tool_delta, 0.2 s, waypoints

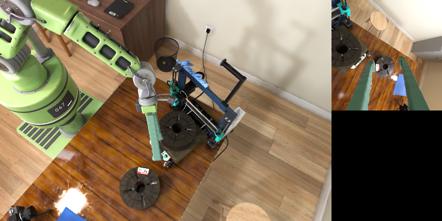R -32 873 280, 13 86 -49, 1 -50 -87, 99. Camera 1233, 0 89 45, 100 0 0

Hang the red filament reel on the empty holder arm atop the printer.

R473515544510495505500
